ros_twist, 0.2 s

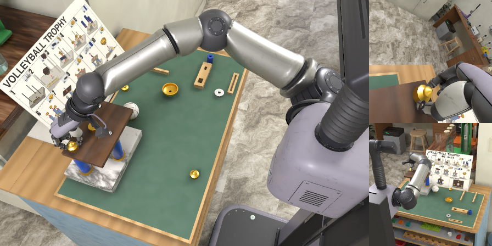R 618 90 176, 0 0 -100, 81 58 0, 9, tips 10 25 104, 14 56 105, 6 38 58, -9 35 52. Base. Camera 207 372 866, 19 -53 -83, -94 -33 -1

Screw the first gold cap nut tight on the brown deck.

twist: {linear: {x: 0.000, y: 0.000, z: 0.000}, angular: {x: 0.00, y: 0.00, z: 0.00}}
gripper: {position: 0.016}
thumb: {thumb_x: -0.021, thumb_y: -0.093, thumb_z: 0.019}
index: {index_x: -0.014, index_y: 0.089, index_z: 0.017}
middle: {middle_x: 0.000, middle_y: 0.000, middle_z: 0.000}
ring: {ring_x: 0.000, ring_y: 0.000, ring_z: 0.000}
cmd_vel: {linear: {x: 0.000, y: 0.000}, angular: {z: 0.00}}
